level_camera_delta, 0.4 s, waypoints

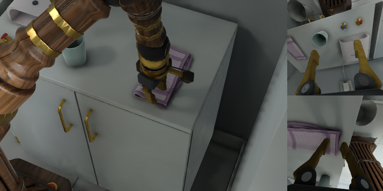R 19 917 653, 4 99 11, -56 11 -82, 31. L -283 753 837, 0 100 0, -91 0 41, 100. Camera 962, -1 82 57, 100 2 0

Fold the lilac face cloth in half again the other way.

R500510498502485496499 L501500500500500500500
